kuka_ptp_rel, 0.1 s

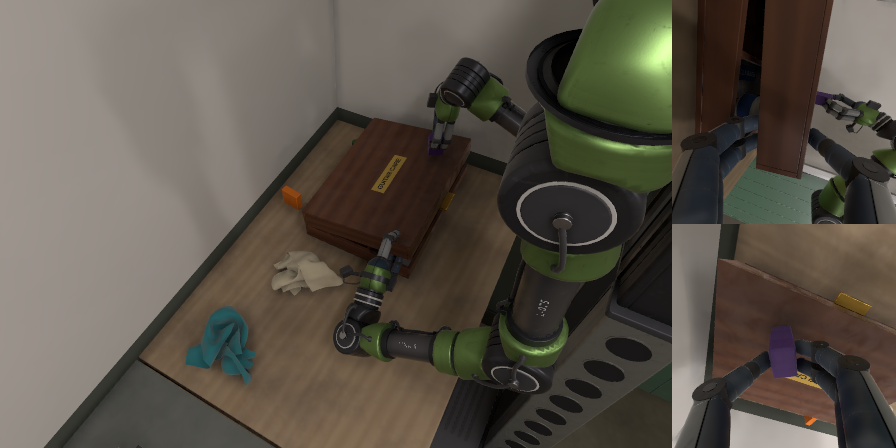R joints -2 -22 138 -36 -90 -121, 354 -276 190, 10 1 -99, -45 89 -4, 21, tips 0 -20 145, 12 18 147, -12 18 147. L joints 5 -14 74 -64 100 -111, 327 6 100, 6 -97 -21, 14 -20 97, 46, tips 0 32 145, 12 -31 146, -12 -30 147. Torso joints 736. Base. Camera 114 593 983, 33 -52 -79, -87 -49 -3

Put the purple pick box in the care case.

R: PTP_REL {A1 1.14, A2 -3.59, A3 1.77, A4 0.42, A5 2.10, A6 0.15}
R: GRIP(6.0)
L: GRIP(30.9)
